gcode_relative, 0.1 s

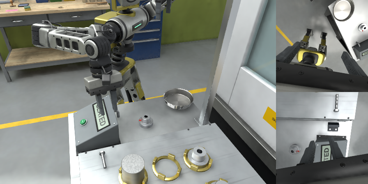R 312 -573 215, 19 -13 -97, -50 -86 2, 36. L 275 -48 396, 0 0 -100, 0 -100 0, 110. Camera 659 -1003 677, -39 71 -58, 88 48 0

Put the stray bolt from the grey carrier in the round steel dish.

T1 G91 G1 X7.3 Y-19.7 Z-10.3 A-0.4 B-1.1 C-2.6 S36.0
